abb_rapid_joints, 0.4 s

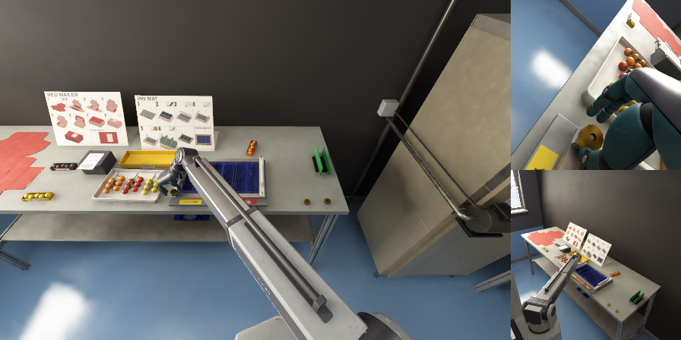R joints -37 84 272 33 -64 -64, 630 562 68, 0 0 -100, -2 100 0, 37, tips 10 19 122, 23 71 123, 6 72 123, -8 31 78, -17 28 71. Torso joints 701. Base. Head 1 46. Camera 35 174 832, 70 2 -72, 3 -100 0
MoveAbsJ [-36.9,83.7,272.0,33.2,-64.1,-64.0], vmax, fine, tool0;
g_MoveTo 37.2;
Set_thumb [10.0,19.3,122.1];
Set_index [23.4,71.0,123.1];
Set_middle [6.5,71.8,122.6];
Set_ring [-8.4,31.4,78.4];
Set_little [-16.9,27.8,71.0];
Set_torso [700.7];
Set_base [0.0,0.0,0.0];
Set_head [1.4,45.8];

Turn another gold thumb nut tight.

MoveAbsJ [-38.8,83.8,289.2,32.6,-63.2,-62.1], vmax, fine, tool0;
g_MoveTo 33.0;
Set_thumb [14.5,23.7,122.1];
Set_middle [6.0,71.6,122.6];
Set_ring [-8.7,31.4,76.9];
Set_little [-16.1,28.1,71.6];
Set_base [-0.2,0.0,0.0];
Set_head [1.5,45.8];
